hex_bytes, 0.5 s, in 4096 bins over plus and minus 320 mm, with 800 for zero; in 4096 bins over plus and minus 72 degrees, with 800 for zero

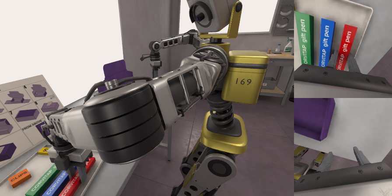R 47 277 987, 0 100 0, -16 0 99, 64. L -237 413 330, 0 100 0, 98 0 -20, 29. Base. Camera 438, -1 40 92, 100 3 0

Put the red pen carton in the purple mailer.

8008008008008008006AB8D08085FA80780181BD33800800800
